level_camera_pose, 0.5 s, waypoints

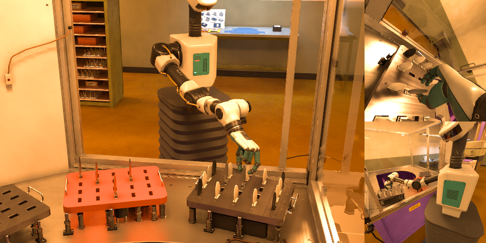R 230 713 1421, -13 96 -26, 79 -6 -61, 27, tips 15 25 124, 24 66 125, 7 67 125, -10 42 60, -22 40 54. Base. Camera 879, 0 35 94, 100 0 0
R558678605487596474579494439027t500500500i500500500m500500500r500500500l500500500 B500500500

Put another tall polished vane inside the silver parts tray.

R558665606487596474579494439027t500501500m500501500r500498505l501499505
